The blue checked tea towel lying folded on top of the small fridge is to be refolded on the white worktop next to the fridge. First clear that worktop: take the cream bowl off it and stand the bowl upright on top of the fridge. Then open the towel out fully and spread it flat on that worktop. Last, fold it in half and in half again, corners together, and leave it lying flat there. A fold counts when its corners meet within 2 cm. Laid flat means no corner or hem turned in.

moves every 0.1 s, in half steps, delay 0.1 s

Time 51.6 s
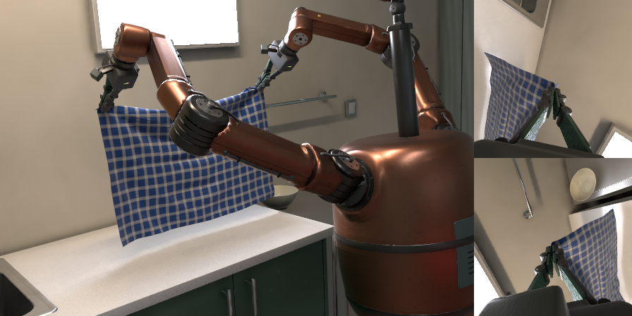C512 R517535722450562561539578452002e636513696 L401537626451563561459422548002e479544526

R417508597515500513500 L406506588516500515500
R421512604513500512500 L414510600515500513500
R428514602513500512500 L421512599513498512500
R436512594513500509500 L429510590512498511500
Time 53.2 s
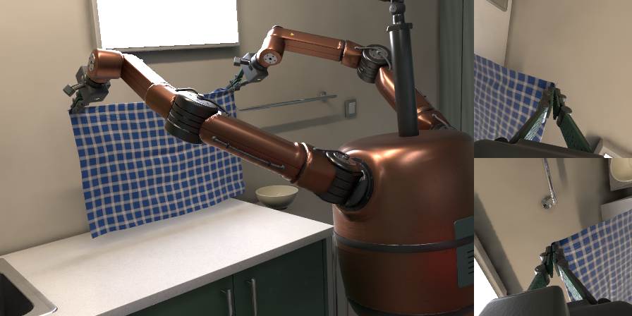C512 R493538749444547568530588464002e615523699 L374539652444547568470412536002e473542551

hold
hold
hold
hold
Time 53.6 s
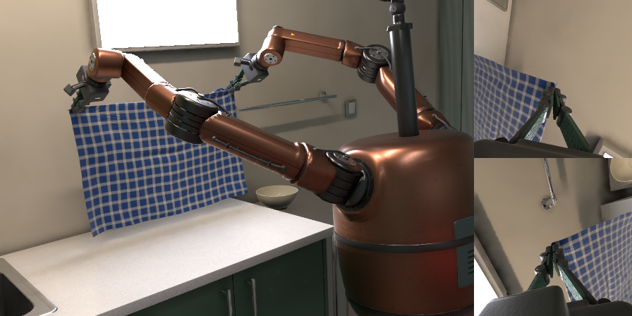C512 R493538750444547568530588464002e616523699 L375539652444547568470412536002e473542551

hold
hold
hold
hold
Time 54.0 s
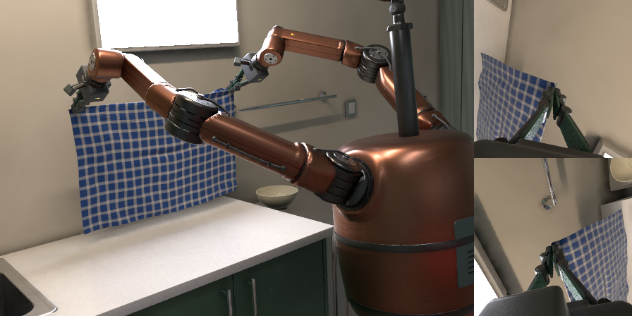C512 R493538750444547568530588464002e616523699 L375539652444547568470412536002e473542551

hold
hold
hold
hold
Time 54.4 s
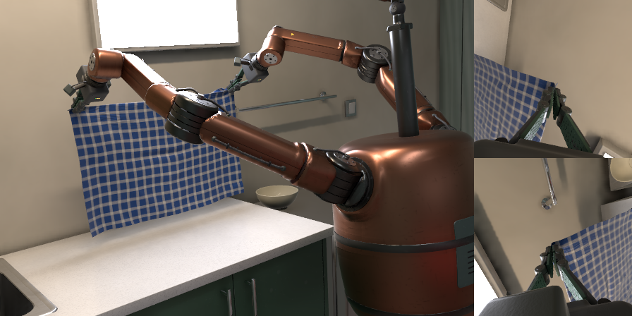C512 R493538750444547568530588464002e616523699 L375539652444547568470412536002e473542551

hold
hold
hold
hold
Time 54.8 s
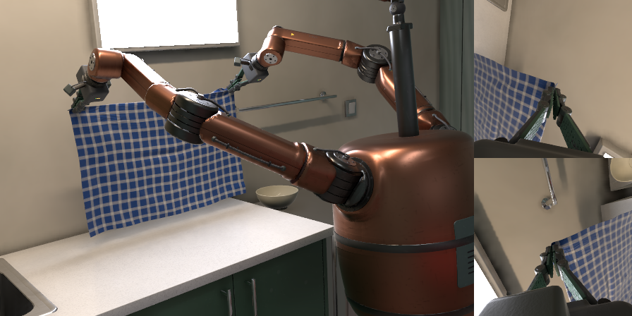C512 R493538750444547568530588464002e616523699 L374539652444547568470412536002e473542551

hold
hold
hold
hold
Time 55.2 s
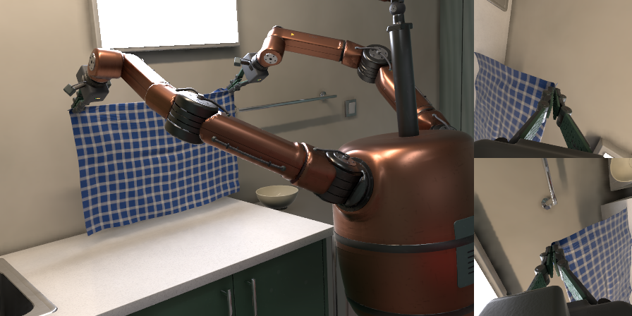C512 R493538750444547568530588464002e616523699 L374539652444547568470412536002e473542551

hold
hold
hold
hold
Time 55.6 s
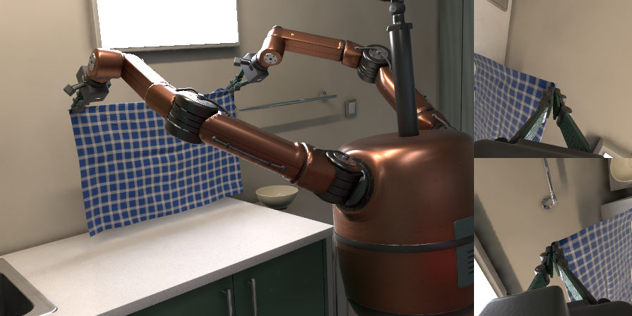C512 R493538750444547568530588464002e616523699 L375539652444547568470412536002e473542551

hold
hold
hold
hold
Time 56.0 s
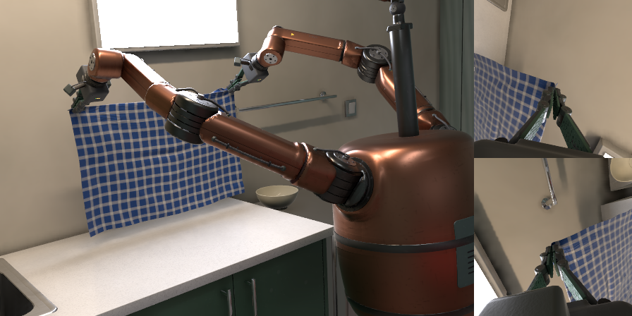C512 R493538750444547568530588464002e616523699 L375539652444547568470412536002e473542551

hold
hold
hold
hold
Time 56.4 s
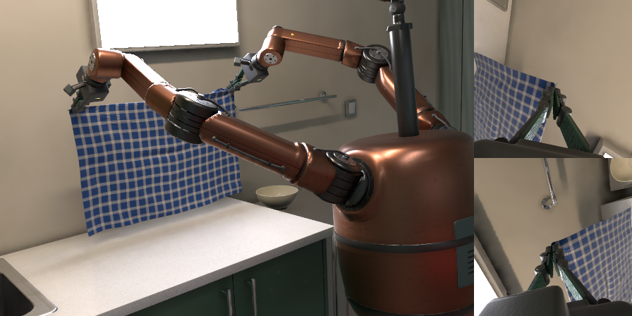C512 R493538750444547568530588464002e616523699 L375539652444547568470412536002e473542551

hold
hold
hold
hold
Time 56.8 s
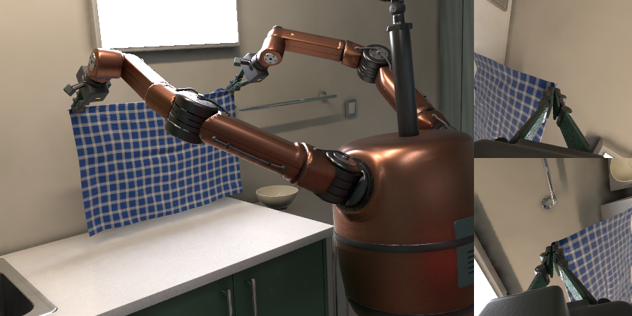C512 R493538750444547568530588464002e616523699 L375539652444547568470412536002e473542551

hold
hold
hold
hold
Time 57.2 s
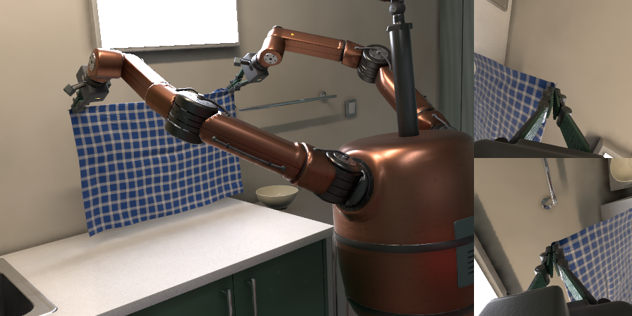C512 R493538750444547568530588464002e616523699 L375539652444547568470412536002e473542551

hold
L500500500
R503504500 L501504499
R507512495499500499500 L504512496499500499500
R515528484494500495500 L515528484494500495500
R527542468491500492500 L527542468491500492500
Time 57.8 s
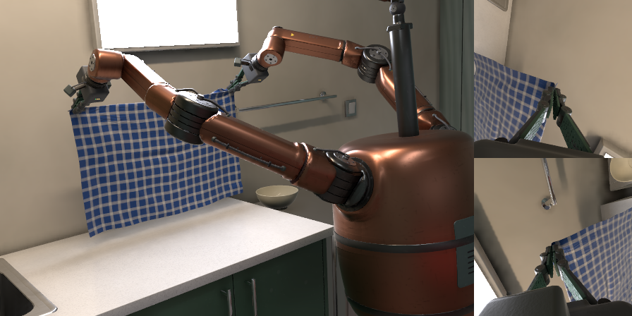C512 R493539749444547568530588463002e616523700 L375540652444547568470412536002e473542550

R546554447487500488500 L546554444485500489500
R562564426482500487500e545484504 L560562422481500485500
R575570409478500483500 L574570407478500483500
R582576401476500481500 L580576400476500481500
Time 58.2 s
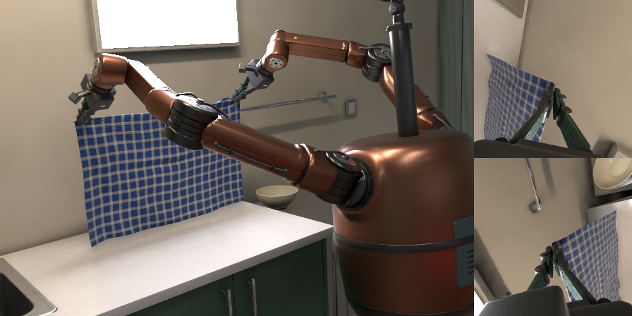C512 R500548742446555564535584458002e621522701 L381549644447555564465417542002e474545540

R582584401474500479500 L582586399474500479500e521518414
R579592404471500476500 L580592403471500476500
R576600407469500475500 L578598406468502473500
R574606410468500473500 L575604409468502473500
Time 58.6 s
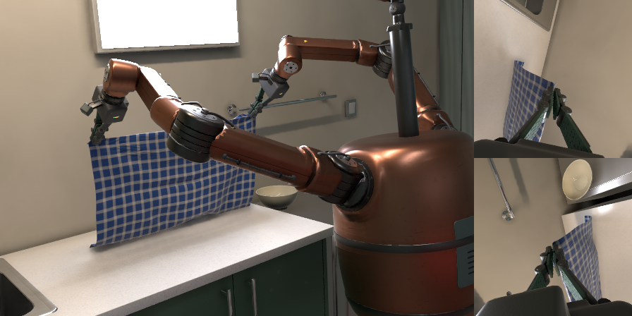C512 R513561725453569555544573447002e630520702 L395563627454569556456428553002e477549525

R572608412466502472500e511512515 L574608410466500472500
R572606412466500472500e505516515 L572608412466500472500
R574606410466500472500e502518515 L574606410466500472500
R574608410466500472500 L574608410466500472500
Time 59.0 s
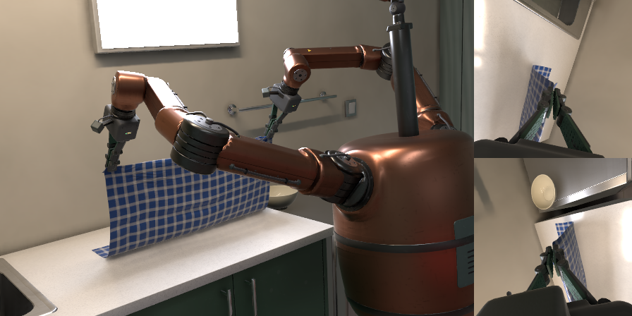C512 R526580710465584541554554435002e633522705 L408581612466584541446446565002e480553516

R572610412466500472500 L574608410466500472500
R572608412466500472500 L572608409466500472500
R572608412466500472500 L574606410466502472500
R572606412466500472500e487536526 L574606410466502472500
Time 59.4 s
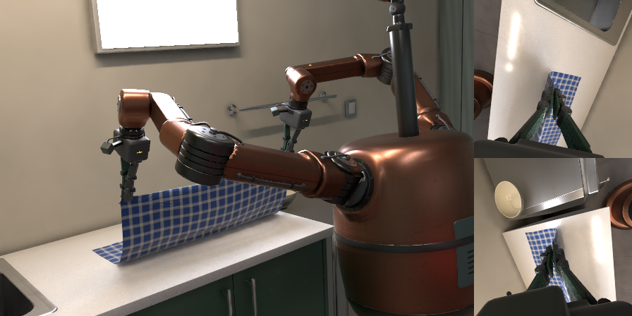C512 R539598695480595525561532427002e633527709 L420599597480595525439468573002e483558509

R572608409466500472500e483538525 L574606410466500472500
R572606409466500475500 L574606410465500473500
R571608410466500475500 L571606410465500473500
R570606415465500473500 L571604413468500473500
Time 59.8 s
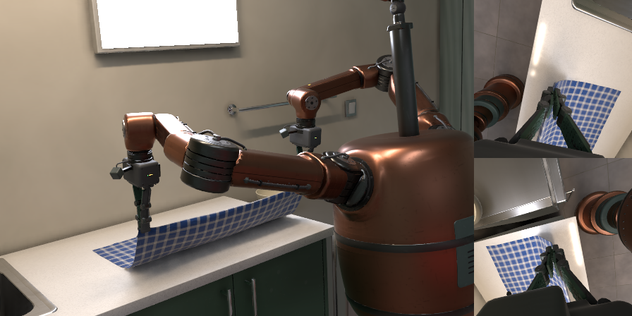C512 R551617679495600506564508423002e631533713 L433618582496600506436493577002e485561504

R566606419466500472500 L566602419468500473500
R560604425466500472500e465574530 L560600428468500473500
R549596437468500473500e466570526 L550594440466500475500
R539586451469500477500e473570524 L540584450469500477500
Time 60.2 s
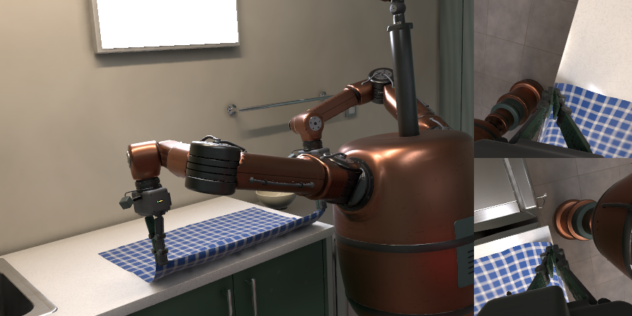C512 R563635665511599487563483424002e626545719 L445636568512598487437518576002e486562502

R528564466477500484500e478562518 L528562466478500483500
R519544476484500488500 L519542476487500488500
R511522485 L511520488
R505510494 L505508494497500497500
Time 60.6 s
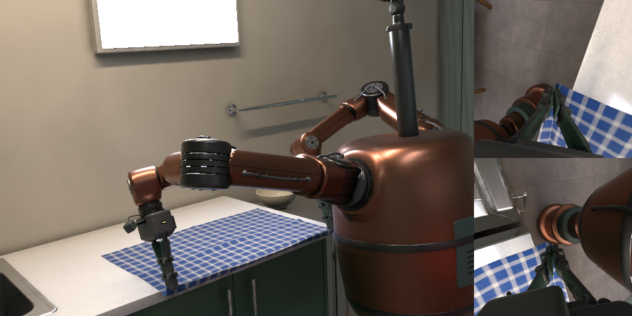C512 R568647659523594473560465428002e622555722 L450648561523593473440536572002e482562507

hold
hold
hold
hold
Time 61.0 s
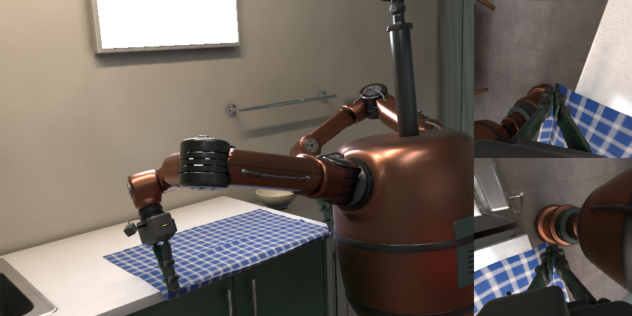C512 R569649658524593472560463429002e621557722 L451650560525593472441537571002e482562508

hold
L500500500
R499500501 L499500501
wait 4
R501500499500502500523 L501500499500500500523
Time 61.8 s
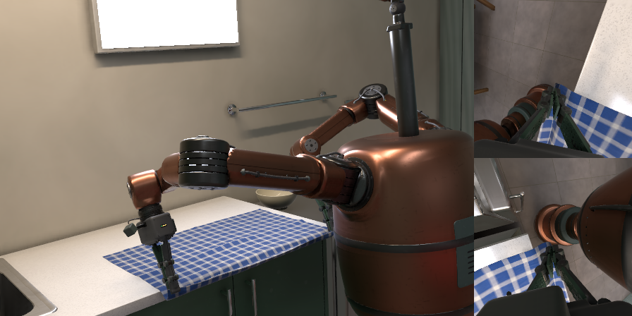C512 R569649658524593472559463429002e621557722 L451650561525593472441537571002e482562508

hold
hold
hold
hold
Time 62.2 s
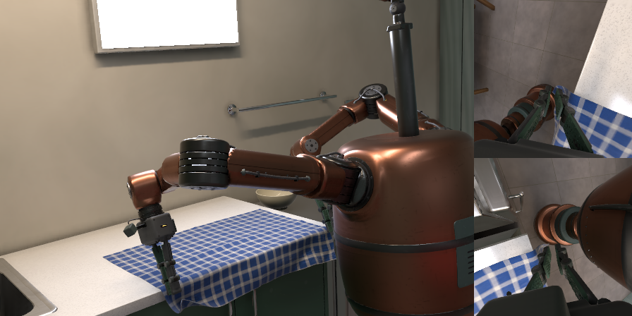C512 R569649658523593471559463428018e621557722 L451650560524593472441537571017e482562508

hold
R501498501500500500526 L500498500499500501526
hold
R504498501500500500534 L500498497500500500534
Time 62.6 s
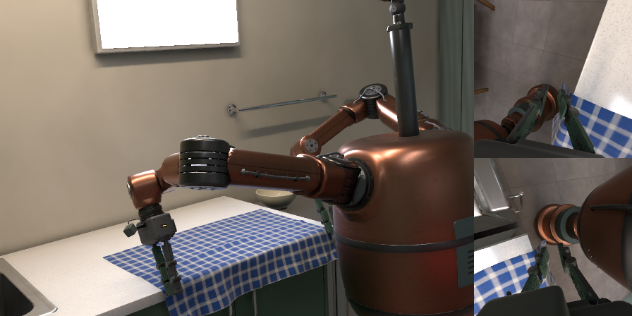C512 R569649658523593471559463428026e621557722 L451650560524593472441537571026e482562508

R507498501 L498498496
R510498504501500501500 L495498490501500501500
R520496510503500503500 L486494482504500504500
R531492520507500507500 L475490474507500507500
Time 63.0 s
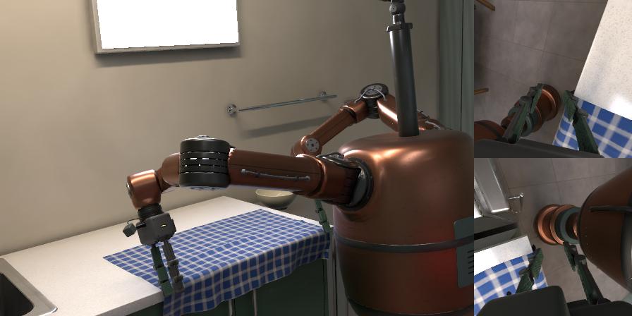C512 R570649658523593471559463428056e622557723 L450650560524593472441537571055e482562507

R540478528515500511500 L465478468515500511500
R541460535522500517491 L456462468521500516492e545522438
R529436540531500523500 L455436481529500524500e556534427
R512416546538498529483 L455418499537500531482
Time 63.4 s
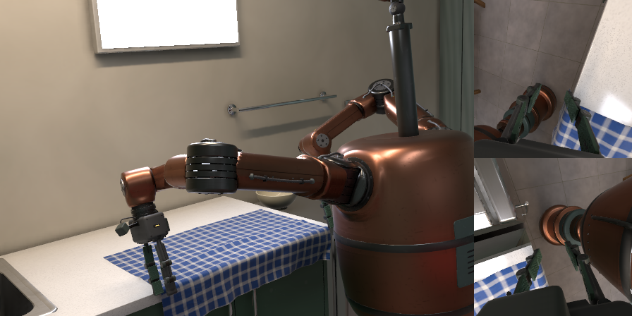C512 R575646663518596478561472426058e631552723 L445646555519596479439528574059e487563500

R484408556541498532500e562414462 L450410528541500535500
R463410564541500532497 L444412552541500535494
R447420570538500529500 L442420569538500532500
R440432569535500527500 L443432575534500528500
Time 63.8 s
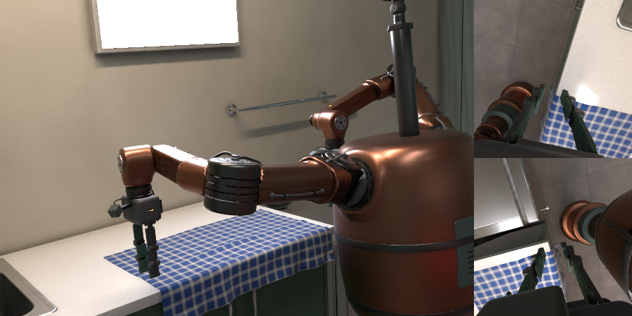C512 R575631672499600501564502423040e644538718 L436632557499600501436499577040e496569490

R447448558528500520500 L453450563526500521500
R462464541519500515500 L468464547519500515500
R478480524 L483480525
R492492512504500504500 L492490512
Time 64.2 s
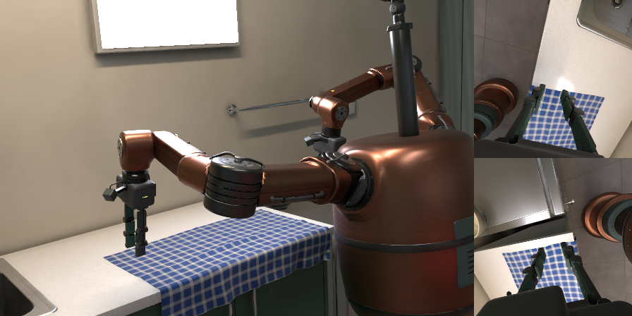C512 R565621682485597518562523425040e646533714 L427622568485597518438477575040e496570490

L499496504501500501500
R500500500
L501500499
hold
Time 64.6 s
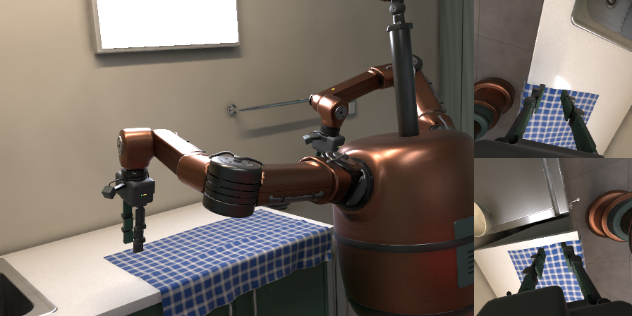C512 R564620683483597520562526426040e646532714 L426621570484597520438474574040e496569490

hold
hold
L501500499
hold
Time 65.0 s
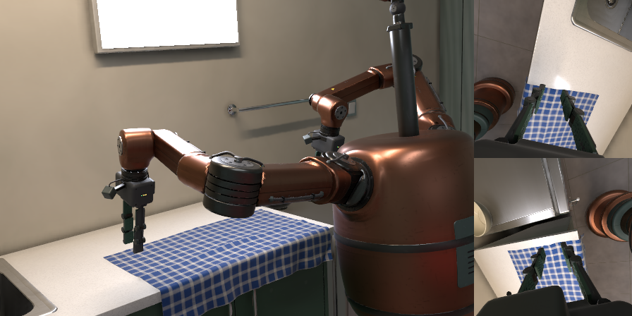C512 R564620683483597520562526426040e646532714 L426621570484597520438474574040e496569490

hold
hold
hold
hold
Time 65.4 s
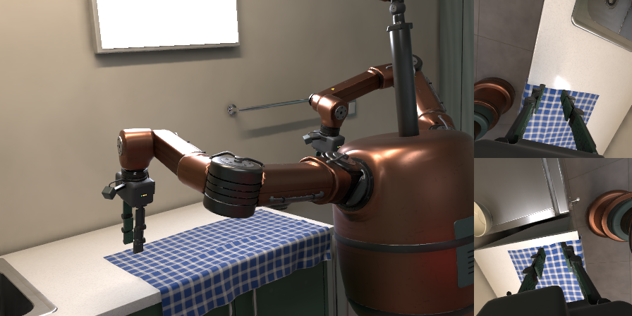C512 R564620683483597520562526426040e646532714 L426621570484597520438474574040e496569490

hold
hold
R486504509500500500492e489498498 L497504519500500500492
R468510520500500500484e476502500 L491510540500500500484
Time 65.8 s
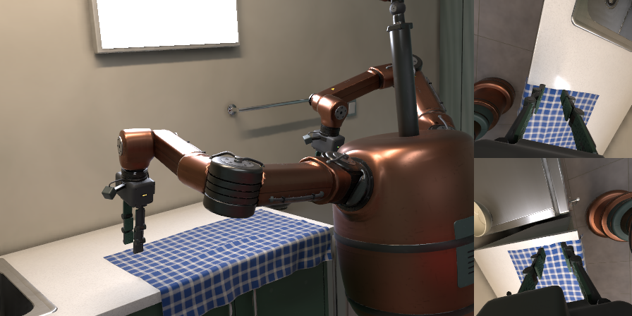C512 R564620683483597520562526426040e646532714 L426621570484597520438474574040e496569490

R437518537e452512505 L481518575
R412526552500500500481e434520507 L471524600500500500482
R395530562 L466526621
R390532565501500501489 L466528626500500503491
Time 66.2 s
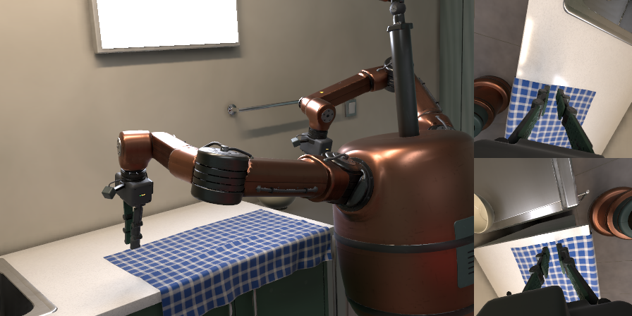C512 R552623690484597520562526425017e639534715 L423624583484597520438475574017e490565497

R388532566 L466528629
R388532566501500501487 L466530629501500501487
R388532566e415542498 L465530630e448464623
R388534566e416544494 L465530630501502501500e454468628
